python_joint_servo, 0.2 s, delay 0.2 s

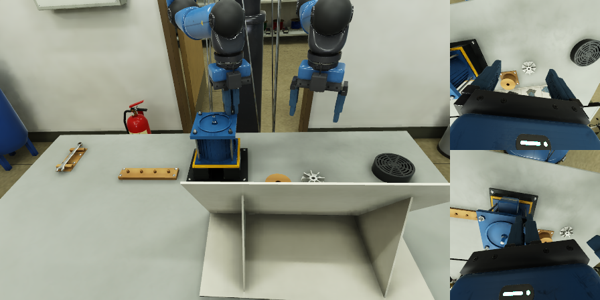R joints -28 5 100 0 -104 10, 417 -38 164, 0 0 -100, -31 95 0, 10. L joints -7 5 101 0 -105 -13, 459 171 169, 0 0 -100, 34 94 0, 94. Torso joints 840. Camera 1042 -4 525, -78 -7 -63, -5 100 -6
right.servo_j([-0.486, 0.079, 1.737, -0.003, -1.822, 0.167])
right.gripper.move(0.010)
left.servo_j([-0.117, 0.080, 1.754, 0.001, -1.834, -0.228])
left.gripper.move(0.094)
torso.move(0.840)

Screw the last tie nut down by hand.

right.servo_j([-0.494, 0.078, 1.739, 0.001, -1.820, 0.573])
right.gripper.move(0.009)
left.servo_j([-0.116, 0.079, 1.755, 0.001, -1.835, -0.228])
